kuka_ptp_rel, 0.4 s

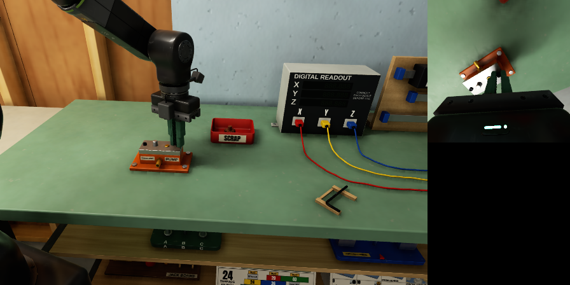R joints 12 30 94 0 56 -3, 481 -155 68, 0 0 -100, -16 -99 0, 9. Torso joints 439. Camera -69 -455 415, 82 30 -49, 35 -94 2

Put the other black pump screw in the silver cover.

PTP_REL {A1 -0.01, A2 -0.14, A3 0.24, A4 -0.03, A5 -0.43, A6 13.10}
GRIP(8.0)
